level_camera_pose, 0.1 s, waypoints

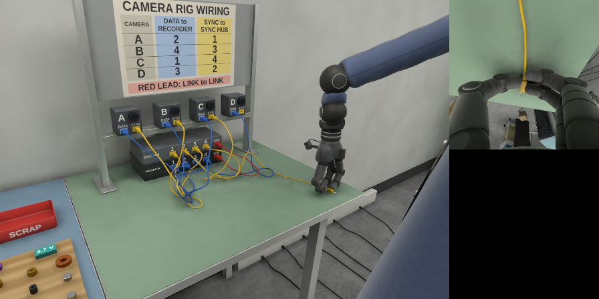R 345 491 861, 5 100 -5, 72 0 69, 4, tips 0 -15 159, 15 10 159, -15 12 160. Base. Camera 1296, 1 38 93, 100 -2 0
R586623465505600495572500569004t500500500i500500500m500500500 B500500500

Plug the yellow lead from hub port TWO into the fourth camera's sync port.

R586621465505600495571500570000t500516491i500488493m500485492
